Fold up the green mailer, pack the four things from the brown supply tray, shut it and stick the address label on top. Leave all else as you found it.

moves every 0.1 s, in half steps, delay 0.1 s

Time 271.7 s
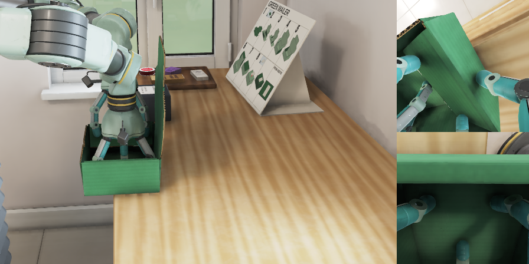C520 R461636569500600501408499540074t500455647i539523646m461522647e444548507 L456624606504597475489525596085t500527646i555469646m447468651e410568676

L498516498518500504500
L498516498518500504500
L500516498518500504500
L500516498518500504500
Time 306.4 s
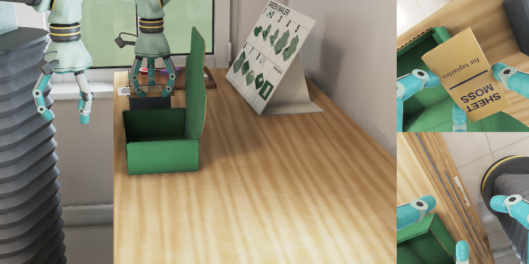C520 R437597559500600500431500573074t500455647i539523646m461522647e384525514 L473609635499600500487500599060t500546647i527479645m473479645e464551705

L511496404
L511496404498498498500
L509496404
L510498408
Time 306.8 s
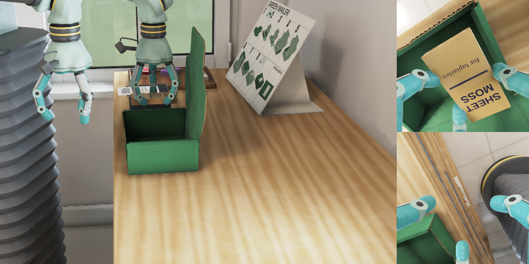C520 R437597559500600500431500573074t500455647i539523646m461522647e384525514 L475608619499600500487500599060t500546647i527479645m473479645e464550688

L510500416
L512506427
L512512435
L512518445
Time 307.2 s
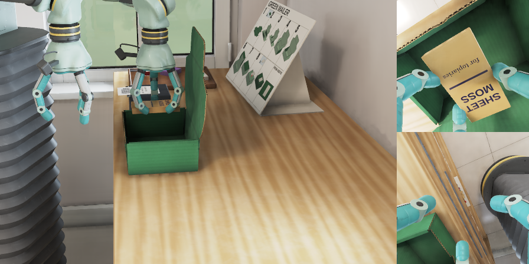C520 R437597559500600500431500573074t500455647i539523646m461522647e384525514 L477609604500600500486500599060t500546647i527479645m474479645e461550672

L511524451
L510528463
L508534473
L505540485
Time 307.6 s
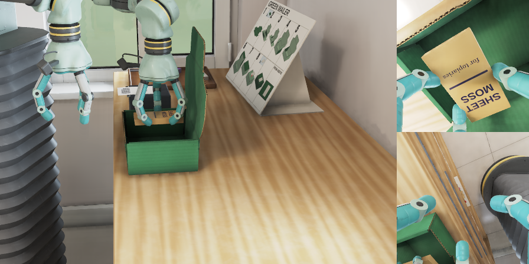C520 R437597559500600500431500573074t500455647i539523646m461522647e384525514 L480613594500600500486500599059t500546647i526479645m474479645e457552662

L501544494
L500546500
L500544502
L499538504
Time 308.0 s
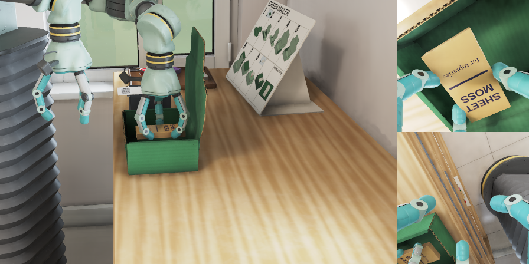C520 R437597559500600500431500573074t500455647i539523646m461522647e384525514 L481620592500600500486500599059t500546647i526479645m474479645e455556658

L497528503
L497516505
L497508505
hold
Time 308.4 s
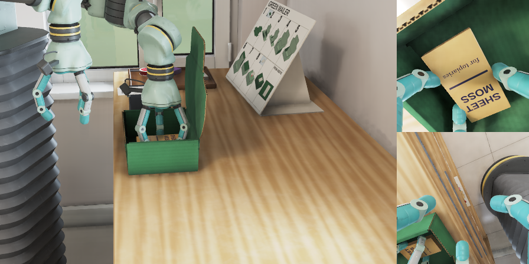C520 R437597559500600500431500572074t500455647i539523646m461522647e384525514 L481626592500600499486501599059t500546647i526479645m474479645e454560658

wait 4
L497496503
L496496507
hold
hold
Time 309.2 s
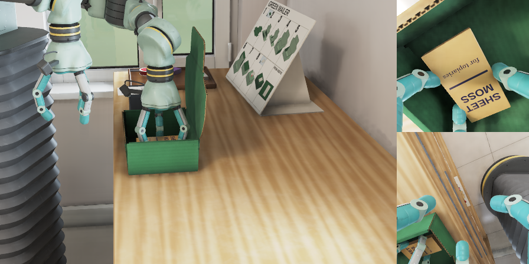C520 R437597559500600500431500573074t500455647i539523646m461522647e384525514 L480627592500600499486501599059t500546647i526479645m474479645e454560658

hold
hold
L497500503
L497504503
L499514504
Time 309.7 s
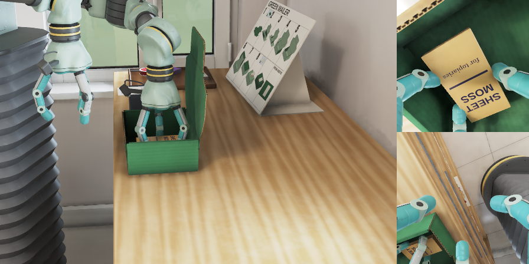C520 R437597559500600500431500573074t500455647i539523646m461522647e384525514 L480627593500600499486501599059t500546647i526479645m474479645e455560659

L499520504
L498524502
L496524501
L496522501
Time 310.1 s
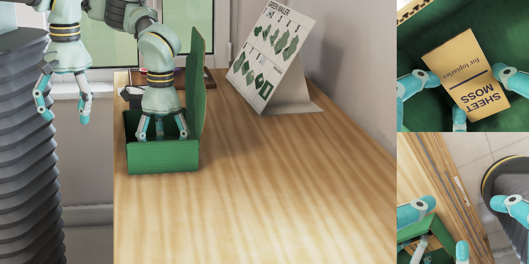C520 R437597559500600500431500573074t500455647i539523646m461522647e384525514 L480631593500600499486501599059t500546647i526479645m474479645e454562659

L498516502
L498512502
L496510501500500500500
L495508503
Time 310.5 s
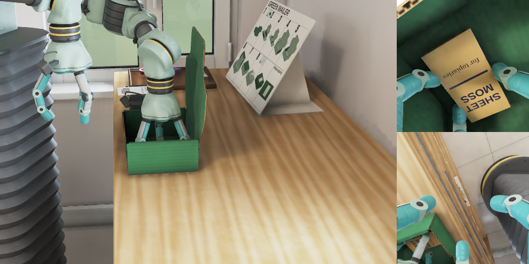C520 R437597559500600500431500573074t500455647i539523646m461522647e384525514 L480634593500600499486501599059t500546647i526479645m474479645e453564658

L495506503
L497504503
hold
L500500502
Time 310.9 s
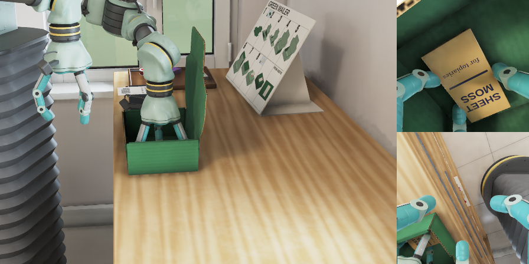C520 R437597559500600500431500573074t500455647i539523646m461522647e384525514 L480635593500600500486500599059t500546647i526479645m474479645e453566658

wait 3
L497498503t500487498i495507498m504506498
Lt500496500i498502500m501502500
L499500504t500501500i501500500m499500500
Lt500502500i502499500m498499500
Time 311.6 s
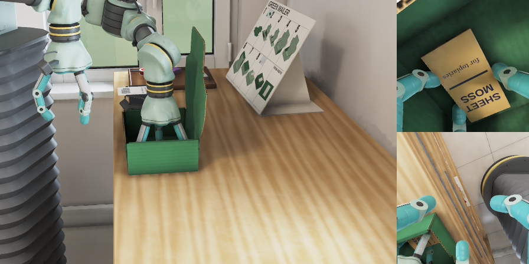C520 R437597559500600500431500573074t500455647i539523646m461522647e384525514 L480636592500600500486500599060t500546647i526478645m474479645e452566657

Lt500503500i503499500m497499500
Lt500504500i504499500m496498500
Lt500513500i519493501m481493501
Lt500523499i525491501m476491501
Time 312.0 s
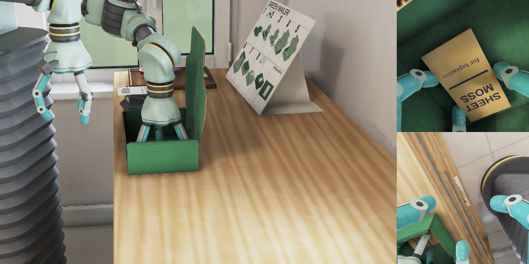C520 R437597559500600500431500573074t500455647i539523646m461522647e384525514 L480636592500600500486500599066t500548646i529477645m471477645e452566657

Lt500522499i524490501m477491501
L497500503t500507499i520493499m481494499
Lt500495501i515496499m487496499
L495496503t500492501
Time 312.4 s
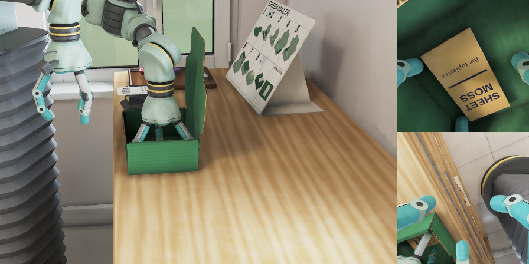C520 R437597559500600500431500572074t500455647i539523646m461522647e384525515 L480636593500600499486501599114t500571646i553468647m446468647e453566657

L497490503i499501500m496499499
L497480503t500494500i495502501m503501501
L497472503t500490500i487506502m513507502
L497462503t500502500i497500501m503501501
